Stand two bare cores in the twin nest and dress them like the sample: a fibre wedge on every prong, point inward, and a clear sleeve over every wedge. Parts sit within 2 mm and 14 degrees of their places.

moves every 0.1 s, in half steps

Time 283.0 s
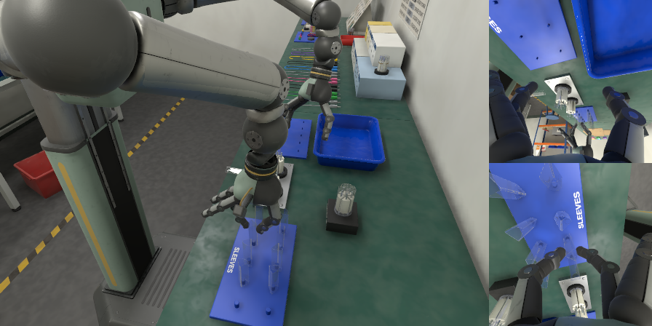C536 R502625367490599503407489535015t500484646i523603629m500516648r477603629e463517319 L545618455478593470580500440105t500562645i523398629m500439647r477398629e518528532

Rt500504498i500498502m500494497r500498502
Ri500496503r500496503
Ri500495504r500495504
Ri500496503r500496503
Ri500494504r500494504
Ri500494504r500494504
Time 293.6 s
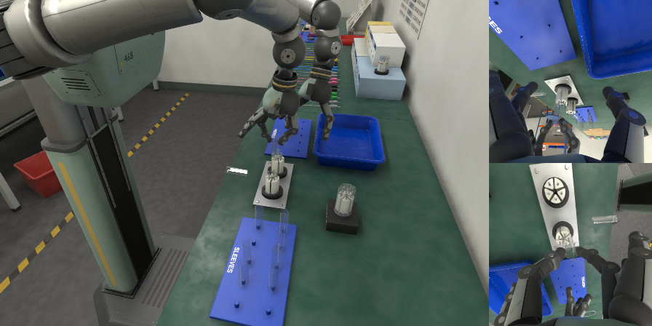C536 R520612433489599501405489529014t500484645i523591638m500516647r477591638e492512371 L545618455478593470580500440105t500562645i523398629m500439647r477398629e518528532

hold
R496496498
R496496498
hold
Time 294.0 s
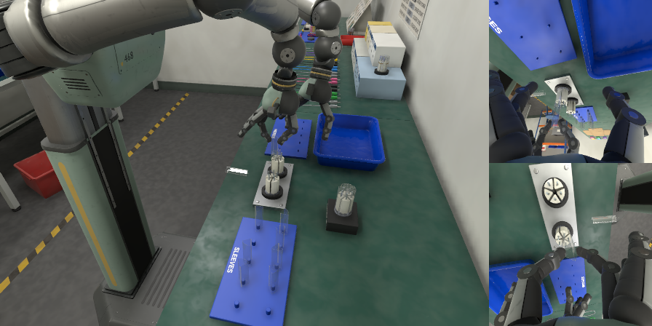C536 R519611433489599501405489529014t500484645i523591638m500516647r477591638e492512371 L545618455478593470580500440105t500562645i523398629m500439647r477398629e518528532

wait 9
R496500496
hold
R498498498
hold
hold
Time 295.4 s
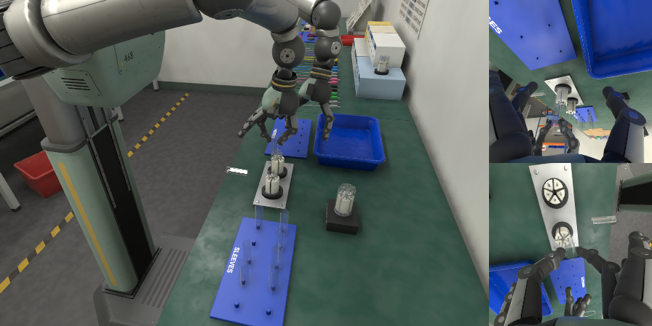C536 R519611433489599501405489529014t500484645i523591638m500516647r477591638e492512371 L545618455478593470580500440105t500562645i523398629m500439647r477398629e518528532

hold
hold
hold
R498500498
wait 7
R500500498
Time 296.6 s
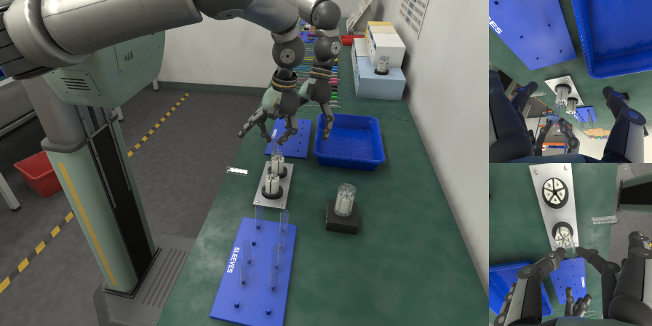C536 R519612432489599501405489529014t500484645i523591638m500516647r477591638e492512371 L545618455478593470580500440105t500562645i523398629m500439647r477398629e518528532

hold
R498502498
R496502500
hold
